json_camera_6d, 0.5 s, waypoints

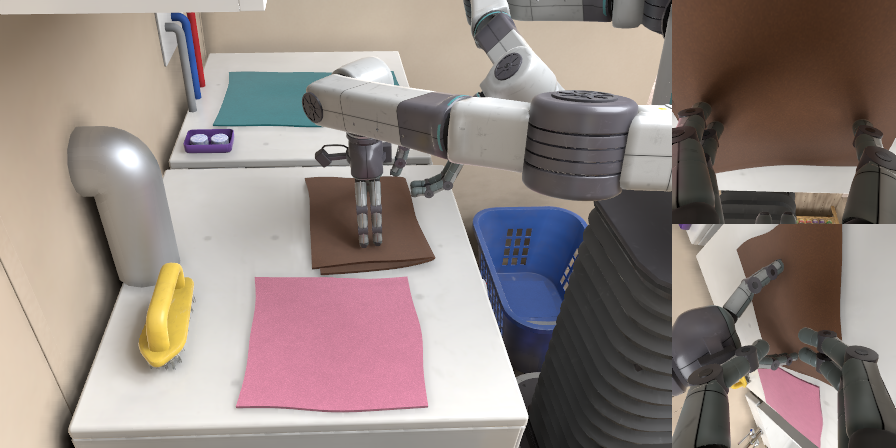R 122 -78 980, -66 59 45, 75 57 35, 30, tips 0 -24 145, 12 23 146, -12 23 146. L 57 -22 1024, 7 80 60, 0 -60 80, 126, tips 0 82 142, 12 -81 143, -12 -74 147. Camera 631, 0 -79 -61
{"right": {"position": [0.122, -0.078, 0.980], "rotation": [0.053, -0.567, 0.822, 0.745, 0.571, 0.345], "gripper": 0.030, "thumb": [0.000, -0.024, 0.145], "index": [0.012, 0.023, 0.146], "middle": [-0.012, 0.023, 0.146]}, "left": {"position": [0.057, -0.022, 1.024], "rotation": [-0.998, 0.056, 0.043, 0.001, -0.599, 0.801], "gripper": 0.126, "thumb": [0.000, 0.082, 0.142], "index": [0.012, -0.081, 0.143], "middle": [-0.012, -0.074, 0.147]}}

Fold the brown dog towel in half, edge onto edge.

{"right": {"position": [0.123, -0.078, 0.980], "rotation": [0.635, 0.122, 0.762, 0.401, 0.791, -0.461], "gripper": 0.030, "thumb": [0.000, -0.024, 0.145], "index": [0.012, 0.023, 0.146], "middle": [-0.012, 0.023, 0.146]}, "left": {"position": [0.057, -0.022, 1.024], "rotation": [-0.998, 0.055, 0.043, 0.001, -0.598, 0.801], "gripper": 0.126, "thumb": [0.000, 0.076, 0.145], "index": [0.012, -0.074, 0.146], "middle": [-0.012, -0.074, 0.147]}}
